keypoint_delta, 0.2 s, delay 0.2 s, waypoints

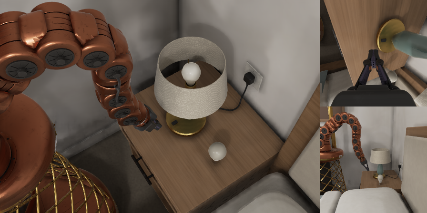R -64 1030 571, 34 91 25, 74 -42 53, 0. Camera 1129, -4 85 53, 100 5 0

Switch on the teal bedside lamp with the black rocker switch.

R523572516570446551562432544
